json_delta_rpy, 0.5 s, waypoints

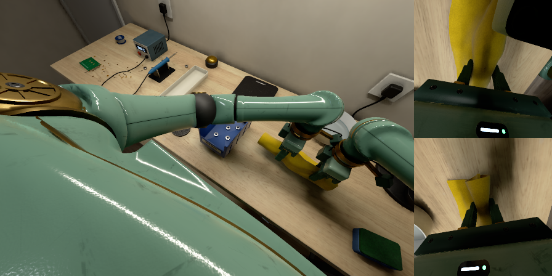R 434 -136 49, -5 0 -100, -100 0 5, 27. L 434 -20 50, -8 0 -100, -100 0 8, 41. Base. Head 38 60. Camera 98 41 544, 39 31 -87, 61 -79 0

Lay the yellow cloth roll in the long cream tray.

{"right": {"position": {"x": -1.0, "y": 0.1, "z": 34.6}, "rotation": {"roll": 0.0, "pitch": 0.0, "yaw": 0.1}, "grip": 0.18}, "left": {"position": {"x": 0.1, "y": 1.0, "z": 36.0}, "rotation": {"roll": 0.0, "pitch": 0.0, "yaw": -0.1}, "grip": 0.35}, "base": {"forward": 0.0, "left": -0.1, "turn_left": 0.0}}
